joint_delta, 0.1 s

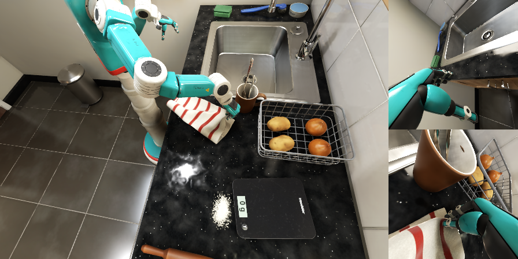R joints -34 73 19 78 63 -50 42, 221 -472 46, -16 19 -97, 61 -76 -24, 0, tips 9 26 83, 13 35 83, 3 34 85, -8 28 81, -18 30 72. L joints 17 -2 -53 129 -21 -115 41, 253 -25 129, 0 0 -100, -100 0 0, 63, tips 10 8 81, 14 -69 82, 3 -70 83, -8 -70 80, -19 -69 68. Torso joints 448. Camera -58 -731 625, 21 43 -88, 81 -58 -9

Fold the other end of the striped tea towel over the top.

R552510414475495528544501t502518493i500492497m500493497r500500500l500500500 L498502500499500503501500 T501
